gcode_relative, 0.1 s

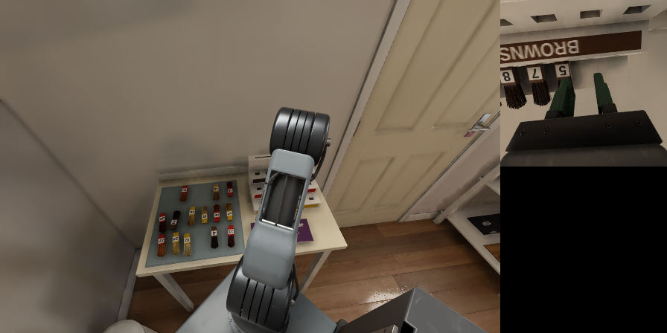R 326 -411 159, 73 -50 -47, 54 84 -6, 32. Base. Head -48 44. Camera -5 105 783, 48 -53 -70, -74 -67 0

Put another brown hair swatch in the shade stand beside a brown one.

G91 G1 X13.2 Y23.1 Z-0.3 A-1.3 B4.5 C6.9 S35.8
